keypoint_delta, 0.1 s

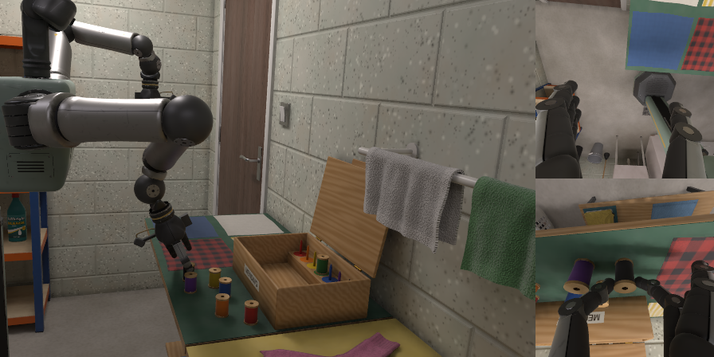R -186 482 1161, 40 90 14, -33 0 94, 26, tips 0 -23 145, 23 94 136, 0 21 146, -23 94 137. L -426 185 1710, 0 100 0, 33 0 -94, 126, tips 0 76 145, 23 -74 147, 0 -74 147, -23 -74 147. Base. Camera 527, 1 20 98, 100 -6 0

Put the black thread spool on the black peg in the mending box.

R500500500495500514505500486t500508498i500493504m500488496r500494503 L500500500500500500500500500 B500500500
